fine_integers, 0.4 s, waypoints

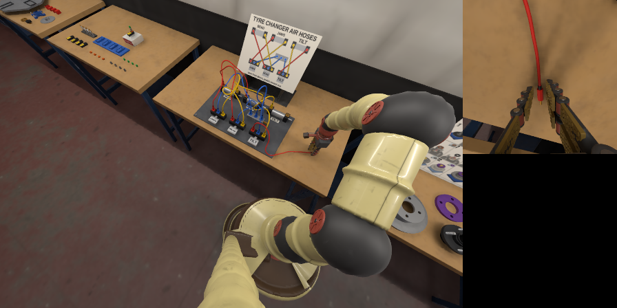R 514 -202 35, 1 -17 -99, 100 7 0, 25. Base. Camera 37 200 855, 41 8 -91, 18 -98 0
51392,-20178,3487,20572,22038,-1706,2478,0,0,0

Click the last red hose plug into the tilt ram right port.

51392,-20178,2487,20550,22017,-1664,2481,-3,-21,1
